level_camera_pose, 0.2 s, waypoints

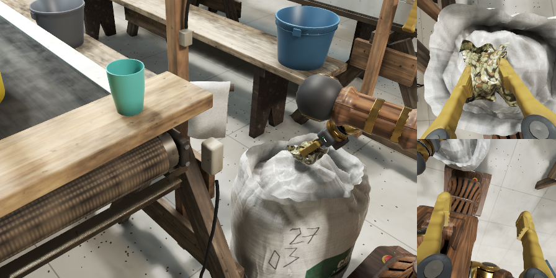R 554 386 1061, 0 100 0, 74 0 68, 100. L 306 745 985, -42 82 39, 67 0 74, 31. Camera 1344, 1 59 81, 100 -1 0
R639596515500600500574500568100 L576686496458582539567500574031

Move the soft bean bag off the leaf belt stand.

L576686496458582539567500574022
